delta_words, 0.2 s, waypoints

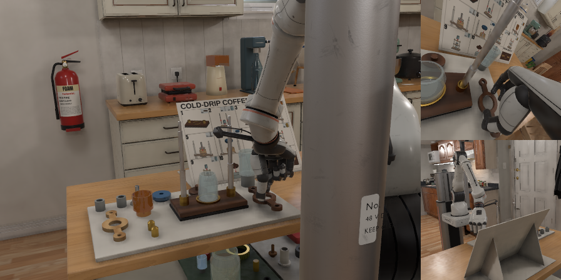R 137 422 1006, 0 100 0, 33 0 94, 30, tips 22 31 163, 22 102 165, 9 62 99, -14 58 88, -30 56 80. Camera 466, -1 25 97, 100 4 0

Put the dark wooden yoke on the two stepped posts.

R up 2 tipaway 0 close 15t500507498i501494498m500500498r500500498l500500499
